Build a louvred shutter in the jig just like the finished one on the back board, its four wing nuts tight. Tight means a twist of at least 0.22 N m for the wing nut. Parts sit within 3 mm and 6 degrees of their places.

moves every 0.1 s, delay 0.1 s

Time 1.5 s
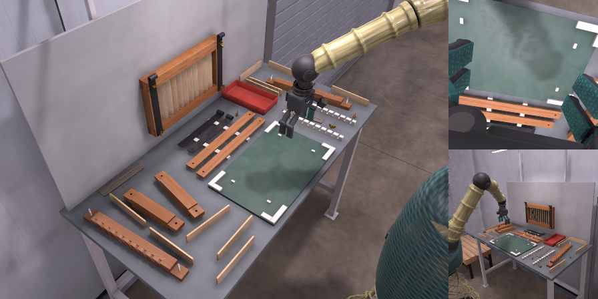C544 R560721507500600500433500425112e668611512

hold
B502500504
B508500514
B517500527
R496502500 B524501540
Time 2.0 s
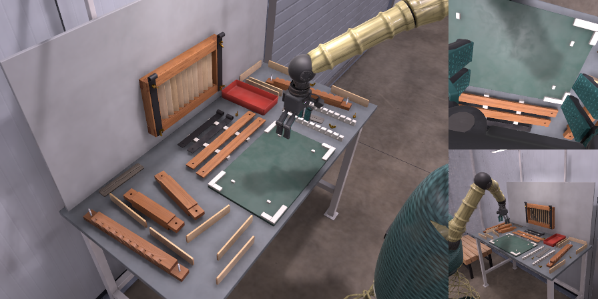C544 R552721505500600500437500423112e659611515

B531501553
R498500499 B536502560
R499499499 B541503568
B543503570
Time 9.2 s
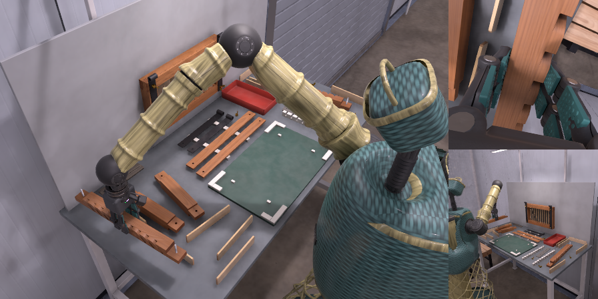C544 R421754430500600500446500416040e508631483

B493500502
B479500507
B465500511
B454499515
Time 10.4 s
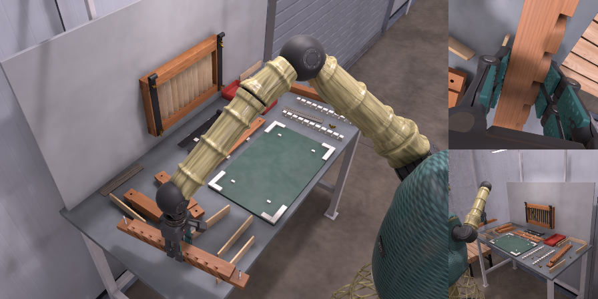C544 R466754405500600500455500411040e546631466

B500500488
B500500477
B500500466
R501498502 B501500456
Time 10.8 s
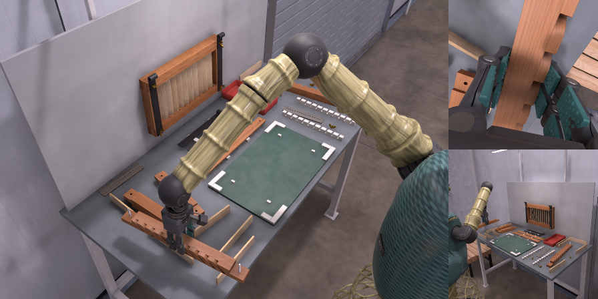C544 R467754418500600500449500414040e551631474

B501500447
R500499501 B501500440
B500500433
B500500428
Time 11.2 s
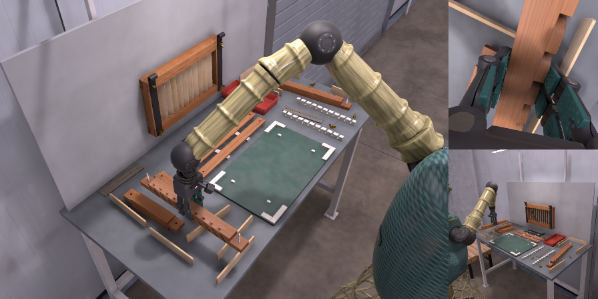C544 R473754454500600500434500425040e567631492

R501498500 B500500424
B500500423
R501499500 B500500424
B500500425
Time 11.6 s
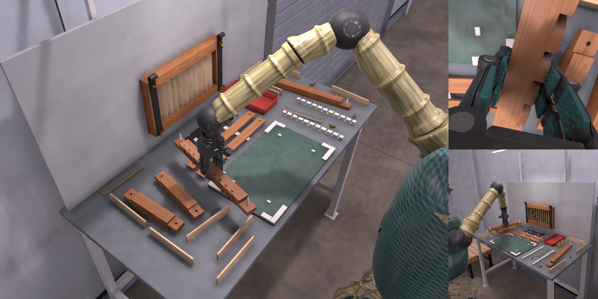C544 R492754496500600500419500442040e592631512

B500500429
B500500434
B500500440
B500500448
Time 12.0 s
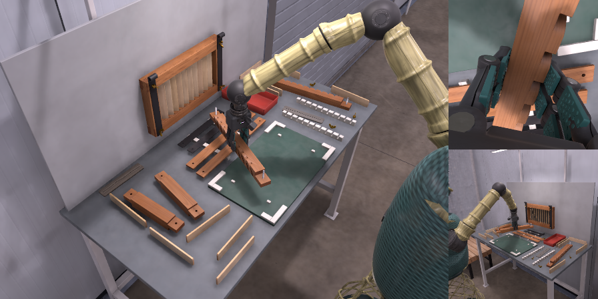C544 R515754528500600500408500460040e617631523

R499498499 B500500457
B500500468
R499499498 B500500479
B500500490
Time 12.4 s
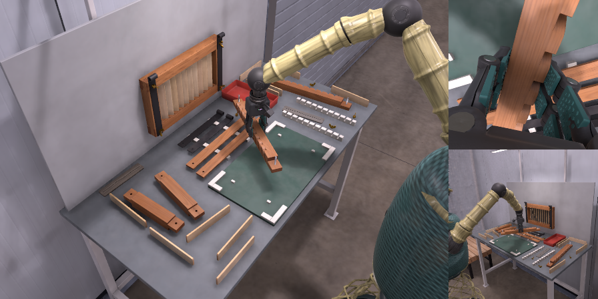C544 R530754542500600500405500470040e630631527

R498499498
hold
hold
hold
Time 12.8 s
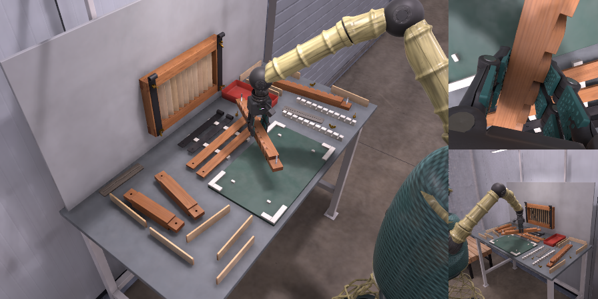C544 R530754542500600500405500470040e630631526

R506499494500504501500
R512499486501509501500
R519499479501512501500
R523498475501515502500
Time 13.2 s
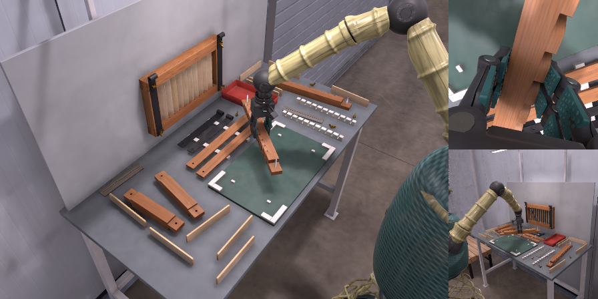C544 R535754537499600501402499482040e632625521

R525499474501517503500e510476477
R525500473500517502500
R526500473500517502500
R526499473500517503500
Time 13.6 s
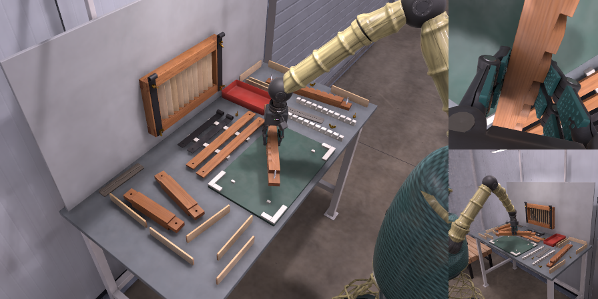C544 R546755526495600503401495509040e635614509

R527499472500517503500
R527500472500517502500e507481469
R526500472499517502500e506483469
R526501473499517503500e505483468
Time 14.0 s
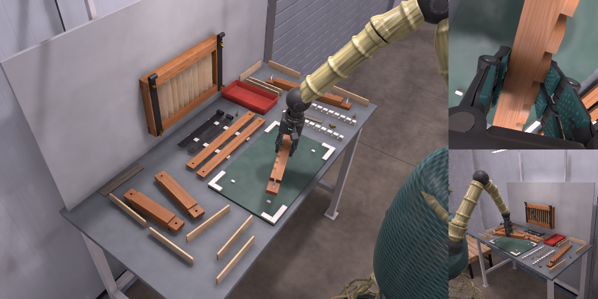C544 R558755513491599505407490537040e638605494

R525504474499517503500e502486468
R524511474499516503500e496491470
R518521480500511502500e487500479
R511528488500507501500
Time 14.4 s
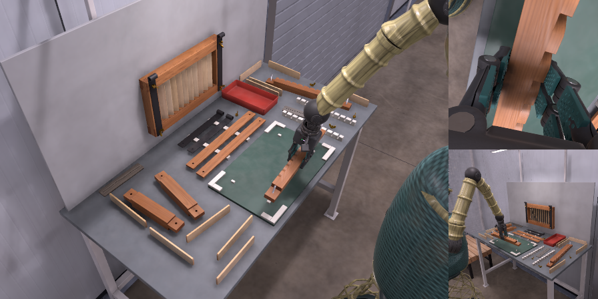C544 R568761503488599507419486557040e636601482

R505527495499504500500
R502521499
R501510500
R500502499
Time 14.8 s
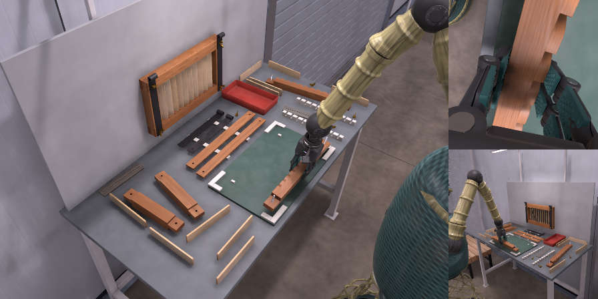C544 R570771502488599506421487560040e628606482

hold
hold
R499503500
R498507500501500500500
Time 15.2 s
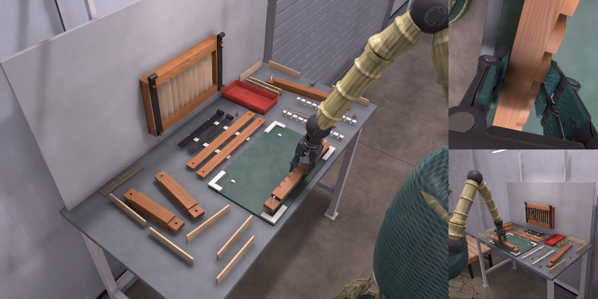C544 R569771502488599507421487560040e627606482

R500508501
R501507501
R502504502
R502502502501500500500
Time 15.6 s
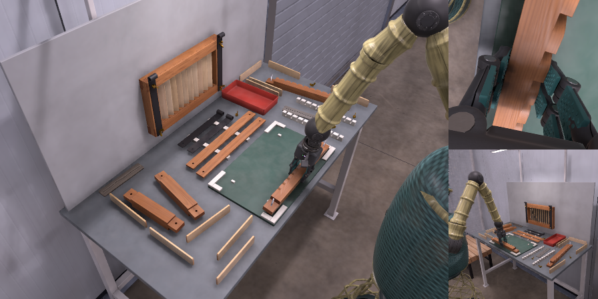C544 R569775502488599507421486560040e624608482

R502502500501500499500
R502502499502500499500
R501501499501500499500
R502500498499500498500
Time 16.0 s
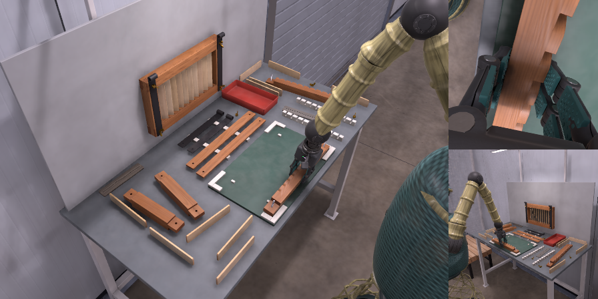C544 R570776502489599509421486560040e622609479

R501501499497500496500
R499502500495500494500
R499502500495500494500
R499502500496500495500
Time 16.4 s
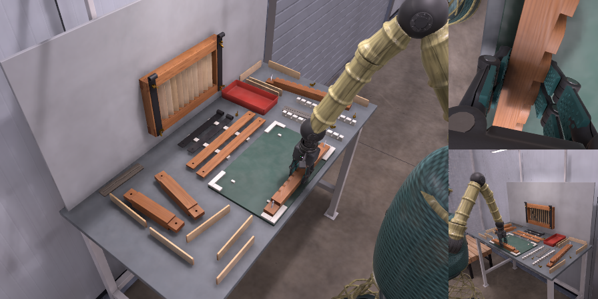C544 R570777502497600503420496560040e622611486

R499501500498500497500
R499502500499500499500
R499501500e500503506
hold
